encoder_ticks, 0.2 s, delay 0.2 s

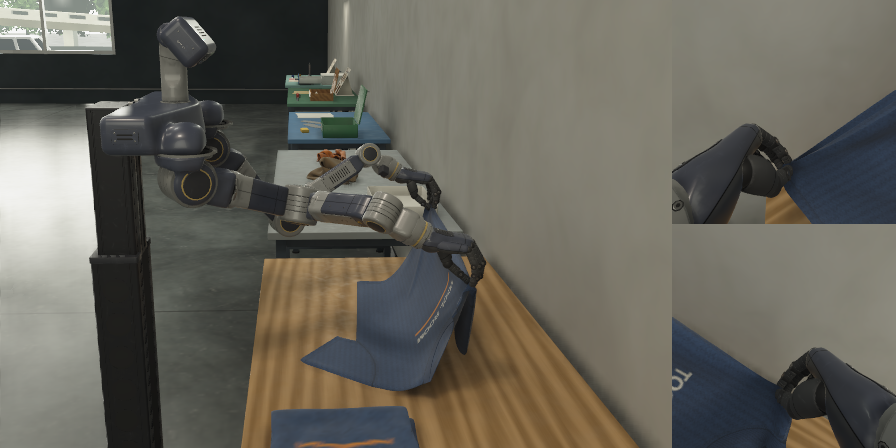R joints -29 72 80 85 -22 -61 -59, 672 -300 1057, 38 -2 -92, 92 -6 38, 0, tips 16 45 122, 19 61 126, 4 57 125, -12 52 122, -27 53 109. L joints 11 48 6 72 16 -64 -21, 709 304 1057, 39 -3 -92, -92 6 -39, 0, tips 16 -44 122, 20 -60 126, 5 -59 125, -12 -54 122, -27 -55 109. Torso joints 633. Base. Camera 298 -1649 1572, 7 96 -28, 100 -7 1
1722,2867,2956,3012,1797,1352,1372,0,16,45,122,19,61,126,4,57,125,-12,52,122,-27,53,109,2178,2593,2121,2872,2228,1324,1806,0,16,-44,122,20,-60,126,5,-59,125,-12,-54,122,-27,-55,109,633,0,0,2048

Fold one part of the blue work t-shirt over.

1724,2920,2927,3007,1792,1356,1371,0,19,67,111,19,41,118,5,49,121,-12,52,122,-27,53,109,2180,2640,2126,2881,2233,1324,1814,0,19,-65,112,20,-43,119,5,-51,121,-12,-54,122,-27,-55,109,634,0,0,2048
